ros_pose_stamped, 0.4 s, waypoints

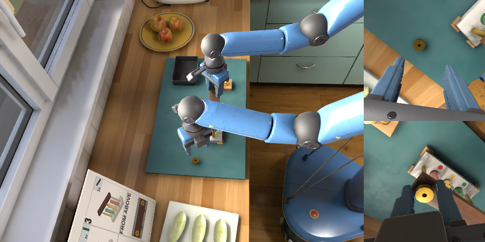R 618 17 141, 0 0 -100, -82 57 0, 35. L 630 253 134, 0 0 -100, -76 -64 0, 56. Camera 457 696 1066, 23 -48 -85, -96 -26 -11
right_pose: {position: {x: 0.6176, y: 0.0174, z: 0.1414}, orientation: {x: 0.464, y: -0.886, z: -0.001, w: 0.002}}
right_gripper: {position: 0.0351}
left_pose: {position: {x: 0.6297, y: 0.2533, z: 0.1339}, orientation: {x: -0.907, y: 0.422, z: -0.001, w: 0.001}}
left_gripper: {position: 0.0561}

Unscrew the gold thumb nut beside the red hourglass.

right_pose: {position: {x: 0.6170, y: 0.0175, z: 0.1405}, orientation: {x: 0.344, y: -0.939, z: -0.002, w: 0.002}}
